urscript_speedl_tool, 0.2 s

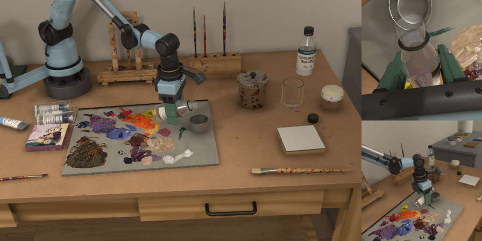R -54 701 1023, 3 100 -1, -29 0 -96, 51. Camera 753, -3 58 82, 100 6 0

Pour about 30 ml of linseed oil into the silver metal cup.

speedl(in_tool([-0.001, -0.007, 0.004, 0.01, -0.05, 0.00]), a=5)
rq_move(127)
